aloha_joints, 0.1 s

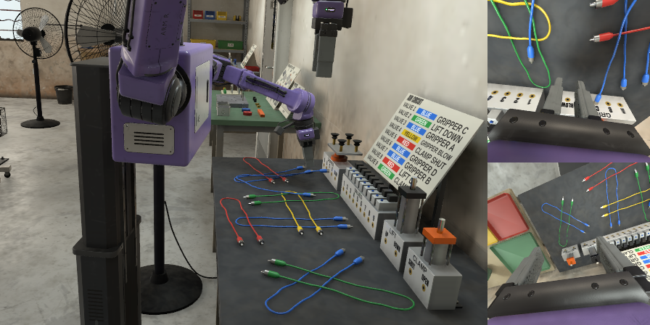R joints 170 32 42 106 4 -108 78, 390 -163 459, 0 0 -100, 0 100 0, 94. L joints 148 94 16 119 -86 -79 59, 432 409 93, 22 2 -97, -9 100 0, 24. Torso joints 834. Base. Camera 305 -1079 541, -6 95 -30, 100 8 5
[2.580, 1.637, 0.277, 2.083, -1.510, -1.384, 1.030, 0.26, 2.961, 0.562, 0.735, 1.844, 0.068, -1.887, 1.364, 1.00, 0.834, 0.000, 0.000, 0.000]

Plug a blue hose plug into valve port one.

[2.462, 1.318, 0.251, 2.080, -1.438, -1.135, 1.094, 0.26, 2.964, 0.558, 0.735, 1.830, 0.083, -1.904, 1.365, 1.00, 0.829, 0.000, 0.000, 0.000]
